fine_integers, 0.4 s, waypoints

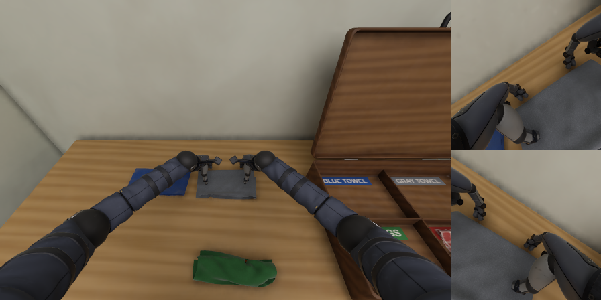R 641 -85 27, -3 15 -99, 100 4 -3, 74, tips 15 2 124, 23 91 126, 6 91 125, -10 40 66, -21 39 60. L 638 79 28, -4 -15 -99, -100 6 3, 74, tips 15 -2 124, 24 -91 125, 6 -91 125, -9 -40 66, -21 -39 60. Base. Head 0 45. Camera 132 0 687, 71 0 -71, 0 -100 0
64076,-8548,2749,-20867,-21655,-1316,7400,1518,231,12432,2342,9145,12562,647,9117,12522,-960,4021,6610,-2124,3905,5982,63848,7930,2759,20584,-21901,1289,7391,1495,-224,12425,2359,-9092,12529,604,-9139,12499,-949,-4009,6588,-2090,-3937,5960,0,0,0,-8,7870

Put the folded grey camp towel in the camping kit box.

64035,-8552,1611,-20898,-21667,-1376,7399,1520,203,12430,2339,9163,12560,644,9135,12524,-961,4022,6639,-2102,3940,5964,63805,7885,1621,20612,-21918,1360,7402,1502,-229,12427,2355,-9110,12527,598,-9094,12500,-1005,-4011,6527,-2118,-3899,5948,13,0,-5,-10,7870
